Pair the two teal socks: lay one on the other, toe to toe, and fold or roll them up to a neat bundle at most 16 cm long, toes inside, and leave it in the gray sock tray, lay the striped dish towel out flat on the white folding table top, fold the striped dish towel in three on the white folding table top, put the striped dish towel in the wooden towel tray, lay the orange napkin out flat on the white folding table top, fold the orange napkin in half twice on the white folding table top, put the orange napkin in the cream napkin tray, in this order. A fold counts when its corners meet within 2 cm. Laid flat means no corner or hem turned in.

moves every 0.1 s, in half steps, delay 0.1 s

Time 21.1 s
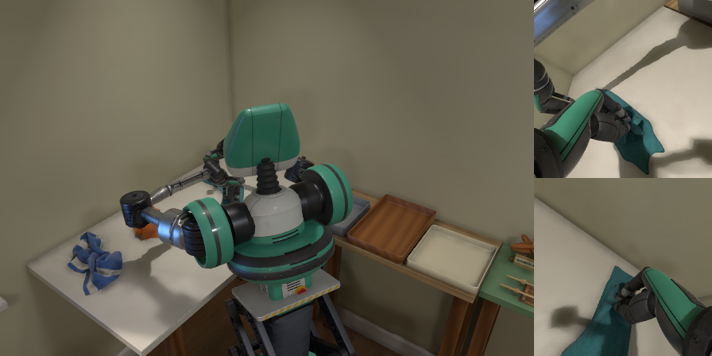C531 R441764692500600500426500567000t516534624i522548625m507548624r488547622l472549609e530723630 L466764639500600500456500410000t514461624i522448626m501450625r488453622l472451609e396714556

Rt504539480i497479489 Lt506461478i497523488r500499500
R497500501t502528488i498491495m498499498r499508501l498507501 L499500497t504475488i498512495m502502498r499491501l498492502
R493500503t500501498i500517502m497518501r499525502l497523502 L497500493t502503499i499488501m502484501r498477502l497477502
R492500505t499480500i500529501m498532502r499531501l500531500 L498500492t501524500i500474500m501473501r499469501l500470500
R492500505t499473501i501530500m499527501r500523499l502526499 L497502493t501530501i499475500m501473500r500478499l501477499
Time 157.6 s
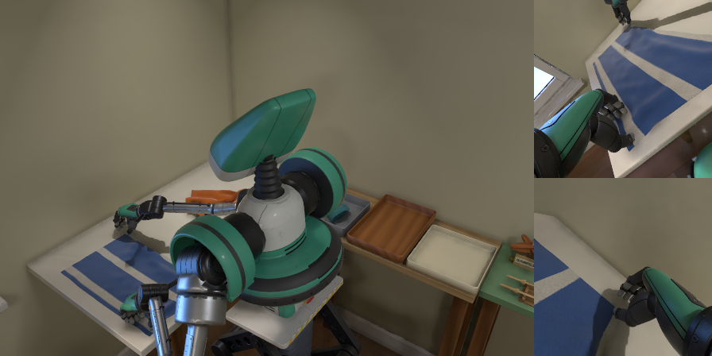C531 R367765597467593518418463543020t514528625i521562625m504563625r488563622l472565609e486718563 L410766489499600501570501428038t515480624i521427626m504427625r487427622l472424609e455725391

hold
Rt500502500
hold
R500490500
R500474500
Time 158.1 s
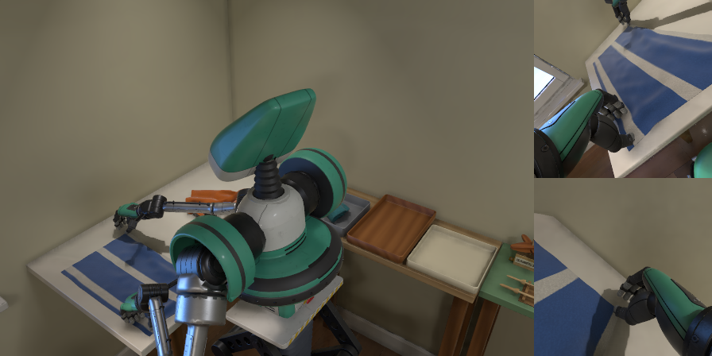C531 R367765598467593518418463543017t515531625i521562625m504563625r488563622l472565609e485717563 L410766489499600501570501428038t515480624i521427626m504427625r487427622l472424609e455725391

R500466500
R503468499500498500500
R510474499500494500500
R520480499500492500500
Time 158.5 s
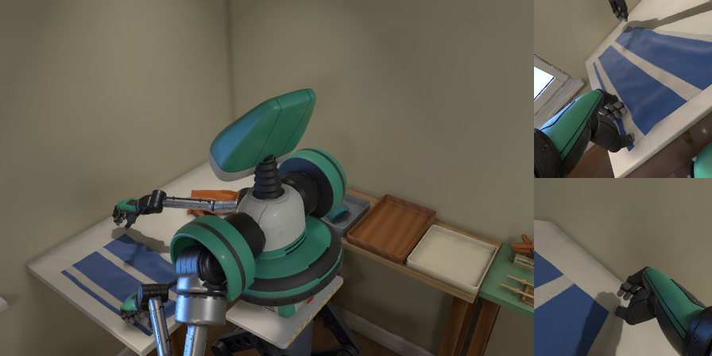C531 R367759598467593518418463543016t515531625i521562625m504563625r488563622l472565609e487717565 L410766489499600501570501428038t515480624i521427626m504427625r487427622l472424609e455725391

R533486497500492500500
R545490496498494499500
R558490495498492499500
R568492494500492500500
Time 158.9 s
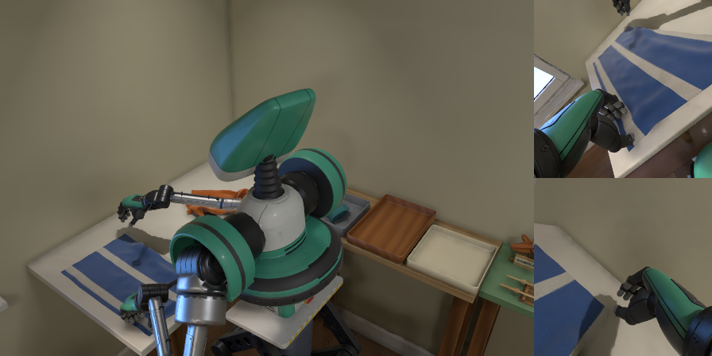C531 R374755597466593516415463538016t515531625i521562625m504563625r488563622l472565609e495721569 L410766489499600501570501428038t515480624i521427626m504427625r487427622l472424609e455725391

R574496493500492500500
R576498490498492499500
R568498491498494499500
R554498494e557502518
